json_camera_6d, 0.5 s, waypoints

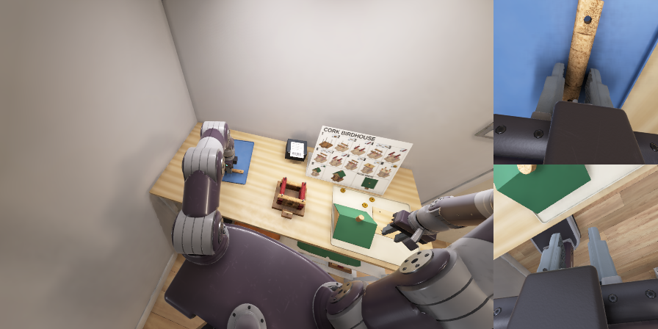R 517 249 629, 0 58 82, 79 50 -35, 30. L -97 27 1043, 0 58 82, -18 80 -57, 28. Base. Head 26 55. Camera 894, 0 -58 -82
{"right": {"position": [0.517, 0.249, 0.629], "rotation": [0.610, -0.647, 0.457, 0.792, 0.499, -0.352], "gripper": 0.030}, "left": {"position": [-0.097, 0.027, 1.043], "rotation": [0.983, 0.148, -0.104, -0.181, 0.802, -0.569], "gripper": 0.028}, "base": [0.000, 0.000, 0.000], "head": [0.458, 0.954]}

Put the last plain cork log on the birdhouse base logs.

{"right": {"position": [0.517, 0.250, 0.629], "rotation": [0.622, -0.640, 0.451, 0.783, 0.509, -0.357], "gripper": 0.030}, "left": {"position": [-0.097, 0.032, 1.046], "rotation": [0.982, 0.155, -0.113, -0.191, 0.803, -0.565], "gripper": 0.019}, "base": [0.000, 0.000, 0.001], "head": [0.458, 0.954]}
